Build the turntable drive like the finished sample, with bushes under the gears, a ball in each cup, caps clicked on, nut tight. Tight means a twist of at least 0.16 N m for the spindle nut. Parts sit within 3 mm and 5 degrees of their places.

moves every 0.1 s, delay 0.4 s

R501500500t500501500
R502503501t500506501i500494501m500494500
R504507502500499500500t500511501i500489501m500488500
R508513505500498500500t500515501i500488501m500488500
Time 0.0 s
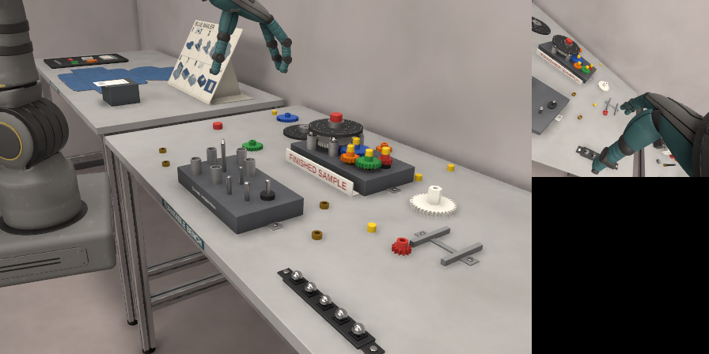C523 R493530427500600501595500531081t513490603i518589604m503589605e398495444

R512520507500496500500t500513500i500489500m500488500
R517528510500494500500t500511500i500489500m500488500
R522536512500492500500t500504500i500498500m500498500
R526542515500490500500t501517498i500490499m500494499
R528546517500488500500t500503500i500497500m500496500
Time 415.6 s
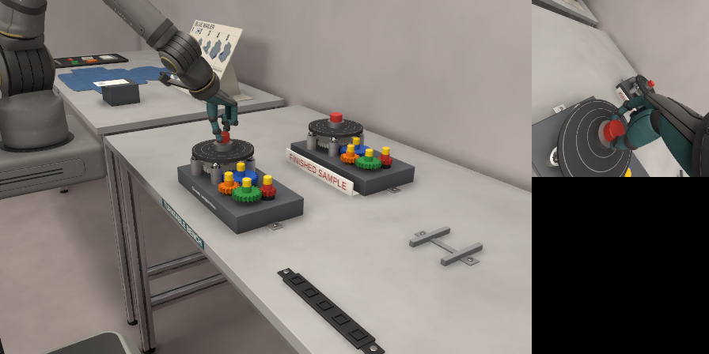C523 R475581503499600501572500569012t503520605i521553605m505538558e398483481

Rt504501499i498502500
Rt503497500i499505501
Rt501497500i499505501
Rt496498500i503504500
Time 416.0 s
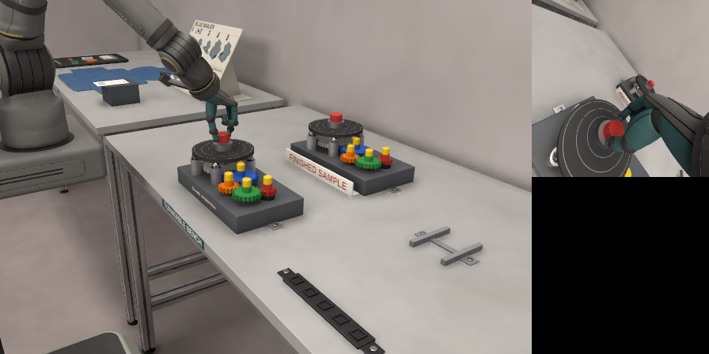C523 R475581503500600501572500569016t512518605i513555605m505538558e399484481

Rt489501500i510500500
Rt485505500i515496500
Rt486507500i514494500
Rt493508500i506492499
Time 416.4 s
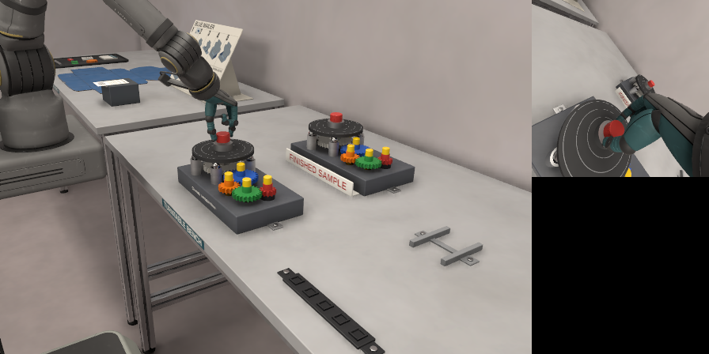C523 R475581503499600501572500569021t513516605i512561606m505538558e398483481

Rt502510499i498490498
Rt508513499i493488497
Rt510509500
Rt510508500
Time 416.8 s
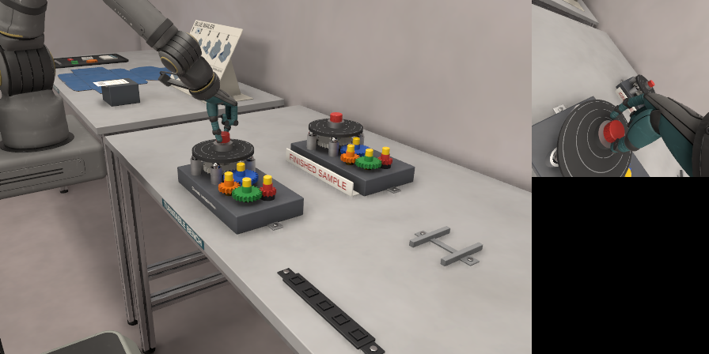C523 R475581503499600501572500569013t497521605i528555606m505538558e398483481

Rt510508499i495494498
Rt511508499
Rt512509498i494494497
Rt512510498i494493497
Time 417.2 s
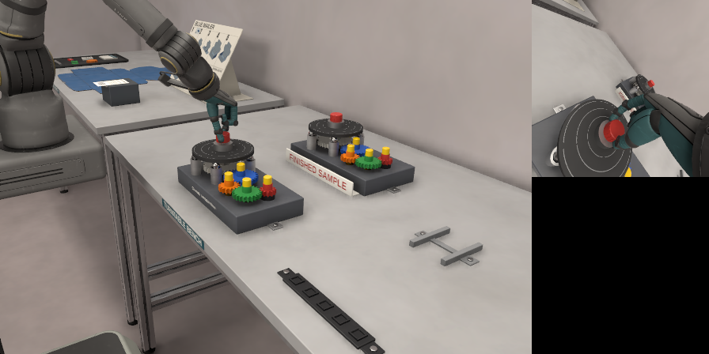C523 R475581503500600501572500569008t499523605i525551605m505538558e398483481

Rt512511497i493493497
Rt511512497i494492497
Rt510513497
Rt505501499i497501500
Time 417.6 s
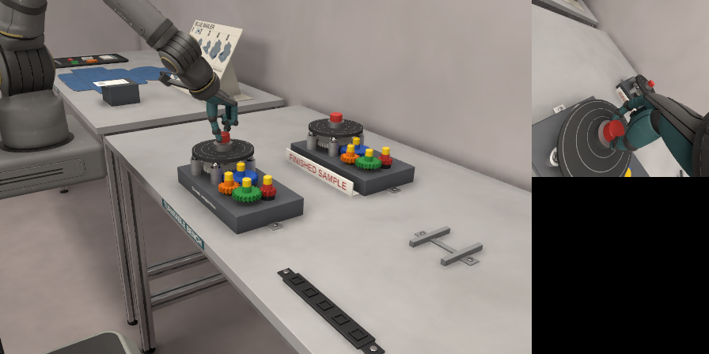C523 R475581503500600501572500569013t504520605i520553605m505538558e398483481

Rt503499499i498504500
R500500501t502497499i499505500
Rt499498500i501504500
Rt492499500i507502500
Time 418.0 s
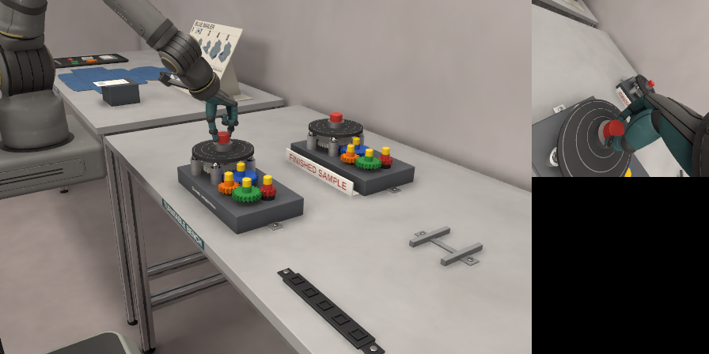C523 R475581503500600501572500569016t512518605i513556605m505538558e399484481

Rt486503500i513497500
Rt485506500i515494500
Rt491508500i510493500
Rt499510500i502491499
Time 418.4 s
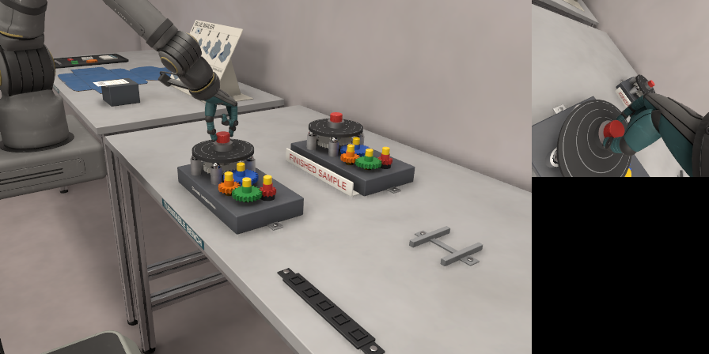C523 R475581503499600501572500569021t511515605i514561605m505538558e399484481

Rt506512500i495489498
Rt508513499i493488497
Rt510509500i495493498
Ri495494498
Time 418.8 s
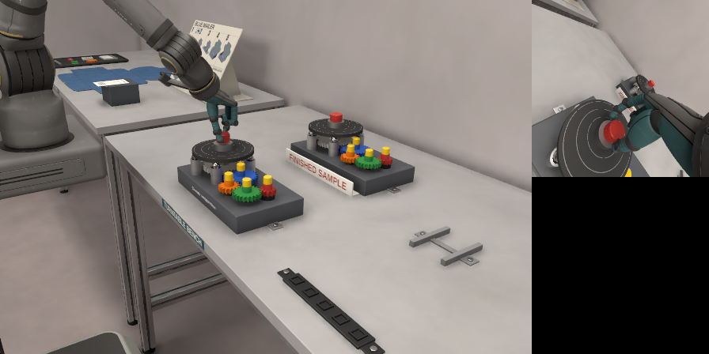C523 R475581503499600501572500569011t498522605i528553605m505538558e399484481

Rt511508499i495494498
Rt511509498i494494497
Rt512509498i494494497
Rt512510497i493493497
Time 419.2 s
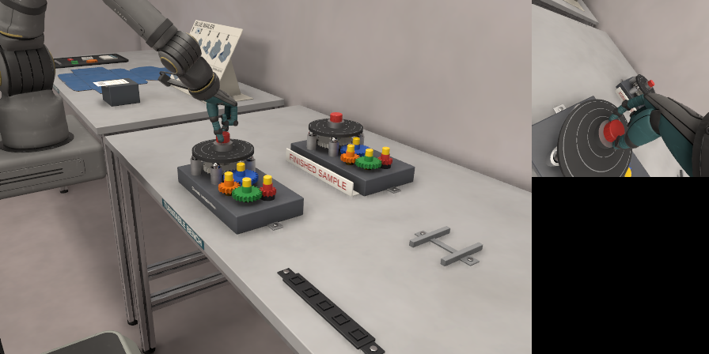C523 R475581503500600501572500569009t500523605i524550605m505538558e398483481

Rt512511497i494492497
Rt511512497
hold
Rt504500500i498503501
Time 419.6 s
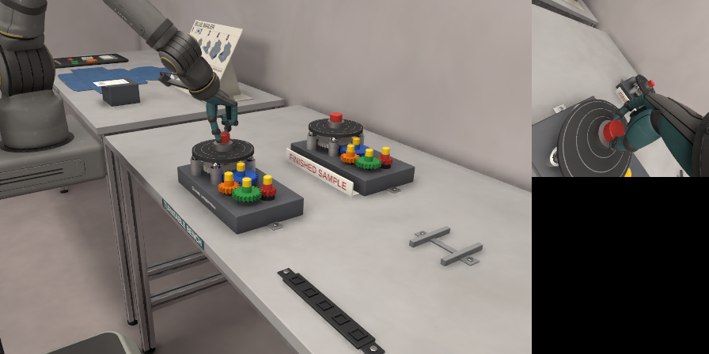C523 R475581503499600501572500569014t505519605i519554605m505538558e399484481

Rt502497500i498506501
Rt501497500i499506500
Rt495498500i504503500
Rt488501500i511499500
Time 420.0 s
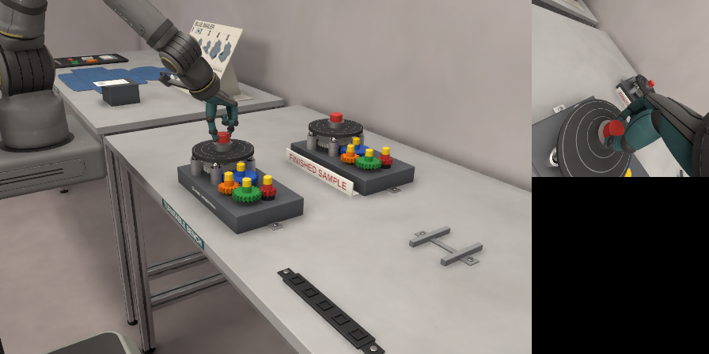C523 R475581503500600501572500569016t513518605i513556605m505538558e399484481

Rt484505500i514495500
Rt487508499i512493499
Rt495509500i505492499
Rt504511499i498490498
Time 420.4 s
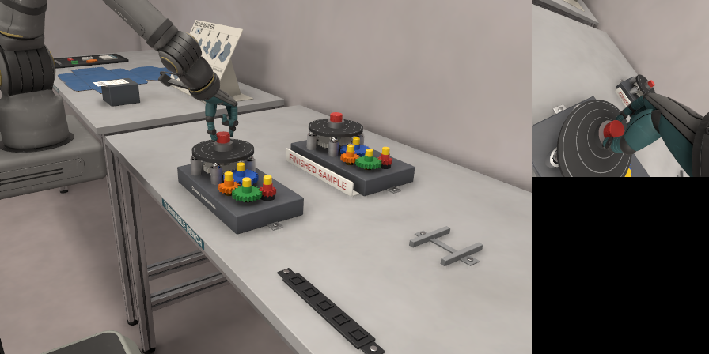C523 R475581503499600501572500569021t509515605i517561606m505538558e399484481

Rt509512499i494488497
Rt510509500i494491498
Rt510508500i495493498
Ri495494498
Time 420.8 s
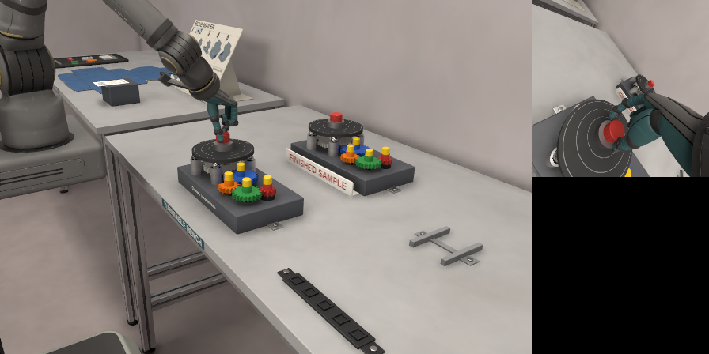C523 R475581503500600501572500569009t498523605i527552605m505538558e399484481

Rt511508498i494494497
Rt512509498i494494497
Rt513510497i494494497
Rt512511497i494493497
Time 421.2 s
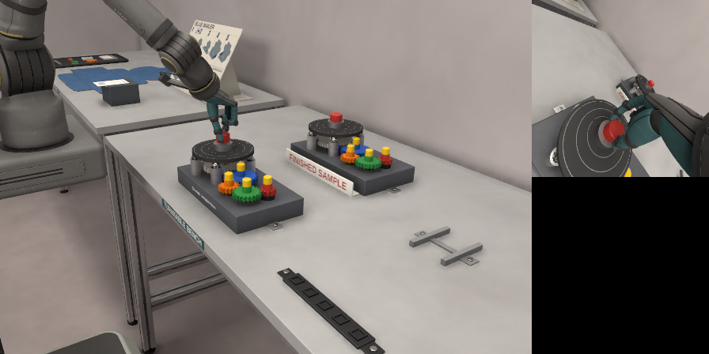C523 R475581503500600501572500569009t500522605i524551605m505538558e398483481

Rt511512497i494492497
Rt510512497
Rt505501500i497502501
R500500500t503498500i499505501
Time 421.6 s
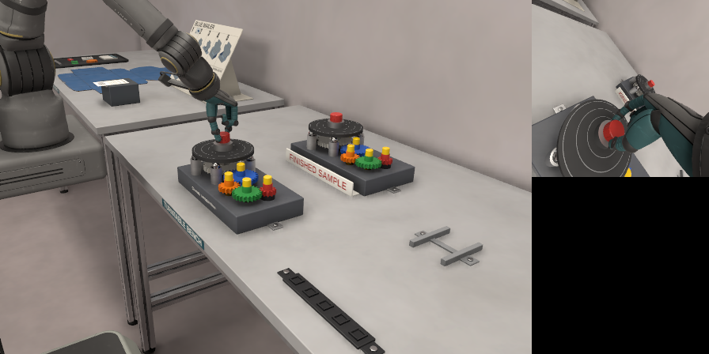C523 R475581503500600501572500569014t507519605i517555605m505538558e399484481

Rt502497500i499505500
Rt498498500i503504500
Rt491500500i509501500
Rt485504500i514496500
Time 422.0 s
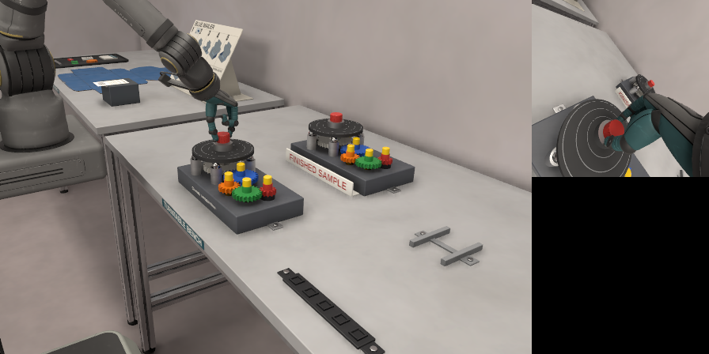C523 R475581503500600501572500569018t513517605i512558606m505538558e399484481

Rt485506500i514493500
Rt492508499i508492499
Rt501510500i500491499
Rt507512499i494489497
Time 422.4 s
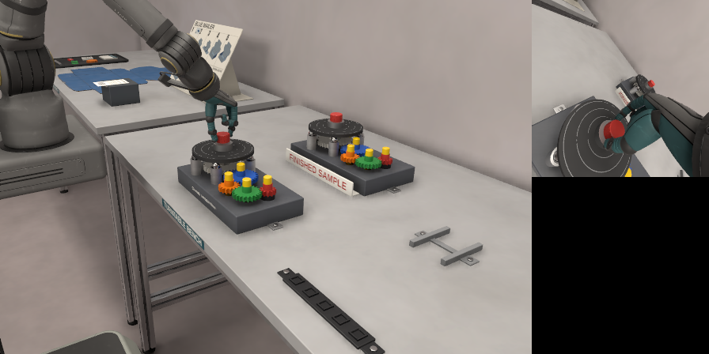C523 R475581503499600501572500569020t506516605i520560606m505538558e399484481

Rt508512499i493489497
Rt510508500i495493498
Rt510507500i495493498
Rt511508499i495494497
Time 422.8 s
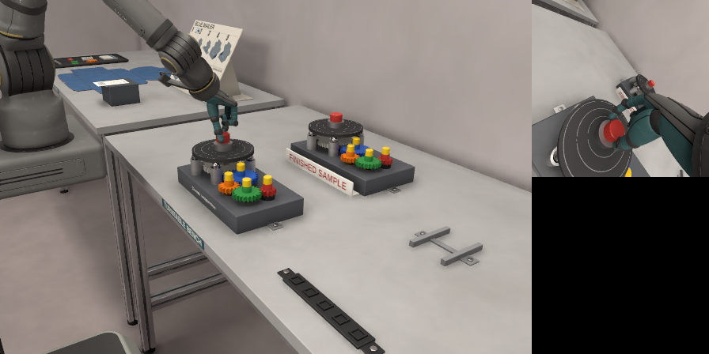C523 R475581503499600501572500569008t499524605i526550605m505538558e399484481

Rt511508498i494494497
Rt512509498i493494497
Rt512510497i493493497
Rt511511497i494492497
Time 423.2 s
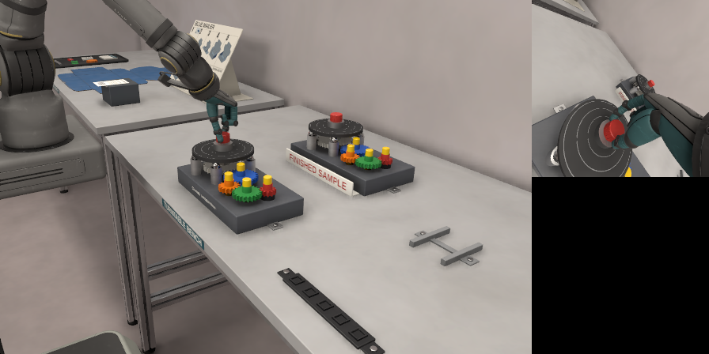C523 R475581503499600501572500569010t501522605i523551605m505538558e398483481

Rt510512497
hold
Rt503499500i498503501
R500500501t502496500i499505501
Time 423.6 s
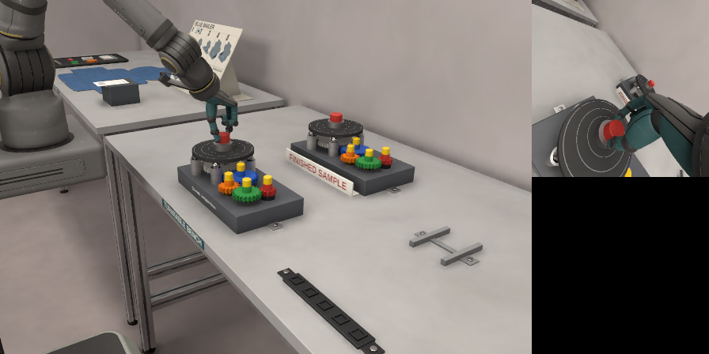C523 R475581503500600501572500569015t509519605i515555605m505538558e399484481

Rt500496500i500505500
Rt494498500i506502500
Rt487502500i512498500
Rt484506500i514495500
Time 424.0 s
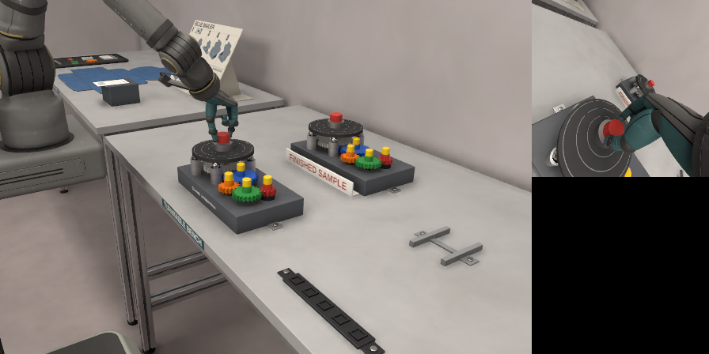C523 R475581503500600501572500569018t513517605i512558606m505538558e399484481

Rt489508499i511493499
Rt497510500i503492499
Rt505512499i496489498
Rt508512499i493488497
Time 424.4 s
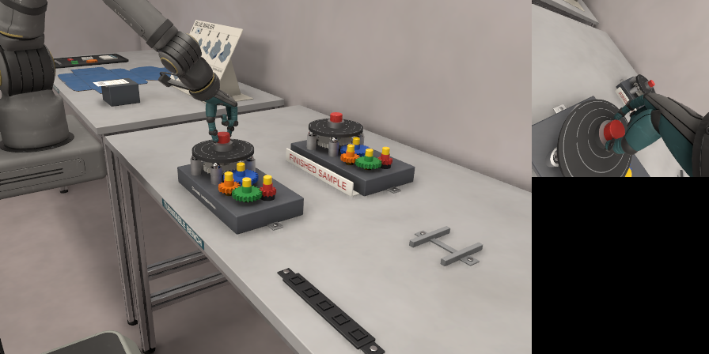C523 R475581503499600501572500569019t502517605i523559606m505538558e399484481

Rt510509500i495492498
hold
Rt511508499i495494498
Rt511509498i494494497
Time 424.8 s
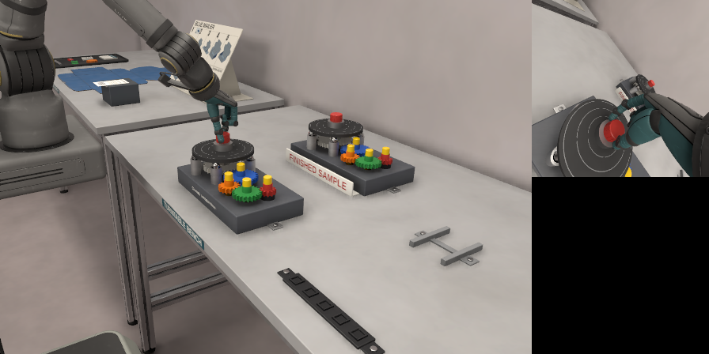C523 R475581503499600501572500569007t499524605i525550605m505538558e399484481

Rt512509498i493494497
Rt512510498i493493497
Rt512511497i494492497
Ri495491497
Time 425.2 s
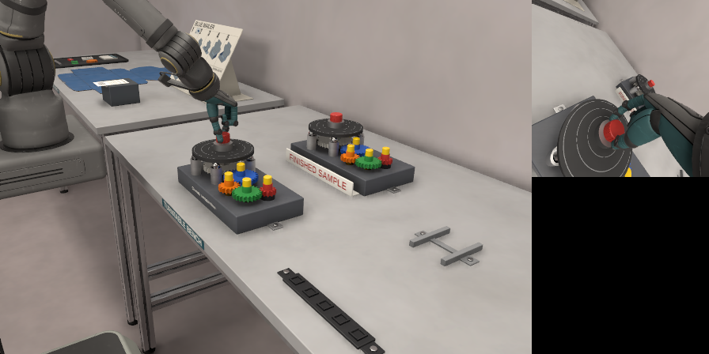C523 R475581503500600501572500569011t502521605i523552605m505538558e399484481

Rt509513497
Rt504501499i498502500
Rt502497499i499505500
Ri499505500
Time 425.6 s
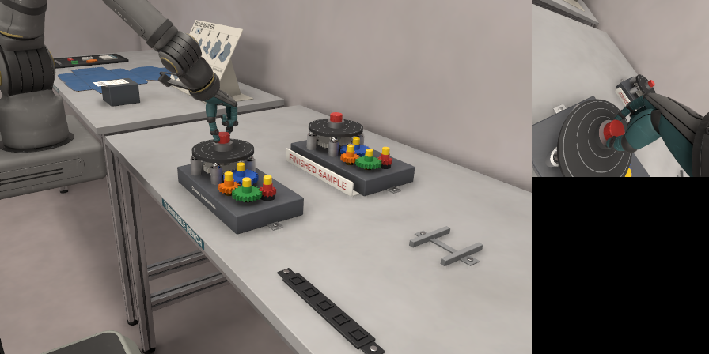C523 R475581503500600501572500569015t510519605i514555605m505538558e399484481

Rt496498500i503504500
Rt490501500i510500500
Rt485504500i515496500
Rt486507500i514493500
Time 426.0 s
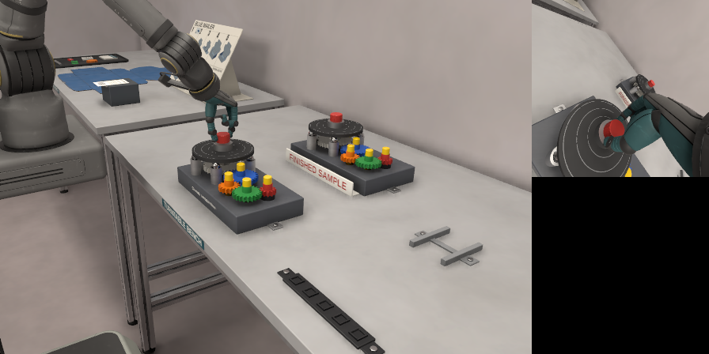C523 R475581503499600501572500569020t513516604i512559605m505538558e399484481

Rt493508500i506492499
Rt502511500i498490499
Rt508512499i494488497
Rt510509500i494491498
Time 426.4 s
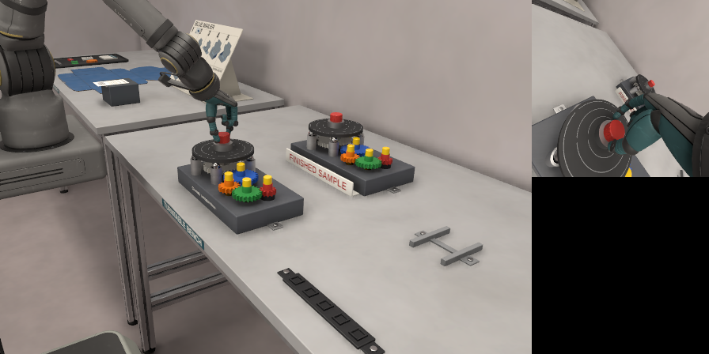C523 R475581503499600501572500569017t500518605i526558605m505538558e399484481

Rt510508500
Ri495494498
Rt511508499i495494497
Rt512509498i494494497
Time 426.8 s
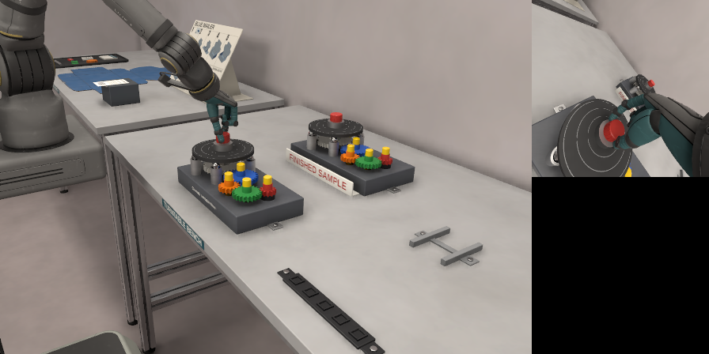C523 R475581503500600501572500569007t499524605i526550605m505538558e399484481

Rt512509498i493494497
Rt512510497i493493497
Rt511511497i494492497
Rt510512497
